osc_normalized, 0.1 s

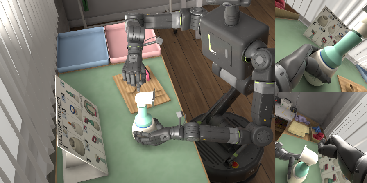R 578 23 301, 17 30 -94, 67 67 33, 0, tips 35 79 86, 16 55 127, 6 44 75, -10 40 66, -23 39 60. L 583 37 60, 17 -95 -26, -99 -17 -1, 96, tips 16 18 120, 22 -100 126, 5 -101 127, -12 -103 122, -28 -98 106. Base. Camera 1044 879 1192, -34 -64 -68, -83 54 -9

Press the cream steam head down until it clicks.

[0.001, -0.004, -0.020, 0.000, 0.000, 0.000, 1.00, 0.000, 0.000, 0.000, 0.011, -0.032, -0.005, 0.000, 0.000, 0.000, 0.000, 0.000, 0.000, 0.000, 0.000, 0.000, 0.000, 0.000, 0.000, 0.000, 0.000, 0.000, -0.83, 0.000, 0.000, 0.000, 0.000, 0.000, 0.000, 0.000, 0.000, 0.000, 0.000, 0.000, 0.000, 0.000, 0.000, 0.000, 0.000, 0.000, 0.000]
